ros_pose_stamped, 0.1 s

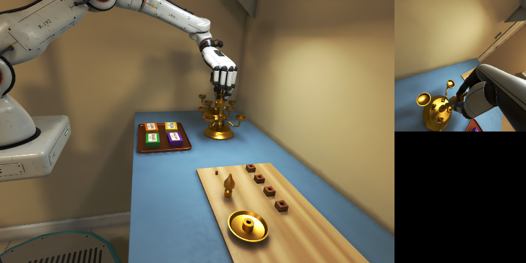R 771 151 175, 1 -6 -100, 38 -92 6, 4, tips 22 47 177, 23 82 178, 9 63 98, -14 59 88, -31 58 80. Base. Camera 393 -678 392, 29 87 -39, 95 -30 5
pose: {position: {x: 0.7706, y: 0.1507, z: 0.1747}, orientation: {x: 0.981, y: 0.193, z: 0.000, w: 0.029}}
gripper: {position: 0.0045}
thumb: {thumb_x: 0.0222, thumb_y: 0.0466, thumb_z: 0.1766}
index: {index_x: 0.0233, index_y: 0.0820, index_z: 0.1781}
middle: {middle_x: 0.0094, middle_y: 0.0628, middle_z: 0.0979}
ring: {ring_x: -0.0139, ring_y: 0.0591, ring_z: 0.0885}
little: {little_x: -0.0309, little_y: 0.0583, little_z: 0.0795}
base: {forward: 0.0000, left: 0.0000, turn_left: 0.000}

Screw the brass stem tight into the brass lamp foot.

pose: {position: {x: 0.7713, y: 0.1506, z: 0.1757}, orientation: {x: 0.981, y: 0.193, z: -0.002, w: 0.028}}
gripper: {position: 0.0094}
thumb: {thumb_x: 0.0223, thumb_y: 0.0432, thumb_z: 0.1766}
index: {index_x: 0.0228, index_y: 0.0854, index_z: 0.1780}
middle: {middle_x: 0.0094, middle_y: 0.0634, middle_z: 0.0987}
ring: {ring_x: -0.0139, ring_y: 0.0591, ring_z: 0.0887}
little: {little_x: -0.0304, little_y: 0.0583, little_z: 0.0790}
base: {forward: 0.0000, left: 0.0001, turn_left: 0.000}
